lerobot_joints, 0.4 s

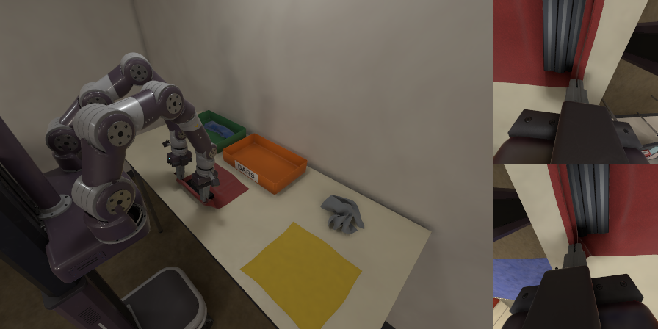R joints -15 24 52 81 6 33 -80, 365 -92 58, -20 1 -98, 98 0 -20, 2. L joints -15 53 -2 118 8 22 -82, 365 98 59, -20 0 -98, -98 0 20, 1. Torso joints 805. Base. Camera 46 -713 760, 53 58 -62, 73 -69 -3
{"right_j1.pos": -15.4, "right_j2.pos": 24.4, "right_j3.pos": 52.4, "right_j4.pos": 81.4, "right_j5.pos": 6.2, "right_j6.pos": 33.0, "right_j7.pos": -80.0, "right_grip.pos": 2, "left_j1.pos": -14.7, "left_j2.pos": 52.8, "left_j3.pos": -1.8, "left_j4.pos": 117.7, "left_j5.pos": 7.6, "left_j6.pos": 22.3, "left_j7.pos": -82.3, "left_grip.pos": 1, "t1.pos": 805.3, "forward.pos": 0.0, "left.pos": 0.0, "turn_left.pos": 0.0}

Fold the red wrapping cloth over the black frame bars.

{"right_j1.pos": -13.6, "right_j2.pos": 37.0, "right_j3.pos": 44.9, "right_j4.pos": 70.0, "right_j5.pos": 6.2, "right_j6.pos": 47.5, "right_j7.pos": -81.7, "right_grip.pos": 4, "left_j1.pos": -12.9, "left_j2.pos": 61.0, "left_j3.pos": -5.1, "left_j4.pos": 104.4, "left_j5.pos": 6.9, "left_j6.pos": 39.2, "left_j7.pos": -83.0, "left_grip.pos": 0, "t1.pos": 805.3, "forward.pos": 0.0, "left.pos": 0.0, "turn_left.pos": 0.0}
